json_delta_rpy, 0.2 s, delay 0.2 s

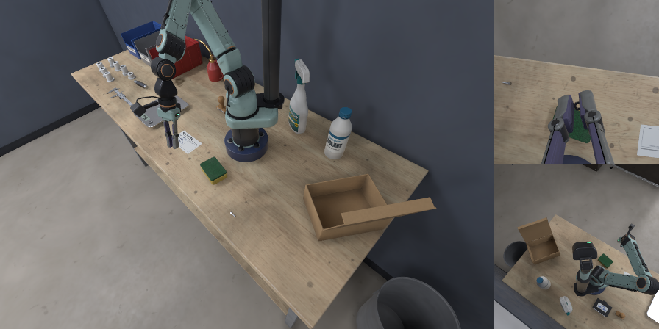R 184 -193 222, 32 -12 -94, -39 -92 -2, 7. Camera 666 73 701, -63 -8 -77, -3 100 -8

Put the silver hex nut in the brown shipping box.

{"arm": {"position": {"x": 21.2, "y": 38.7, "z": 5.4}, "rotation": {"roll": -1.3, "pitch": 0.7, "yaw": 8.2}, "grip": 0.00}}
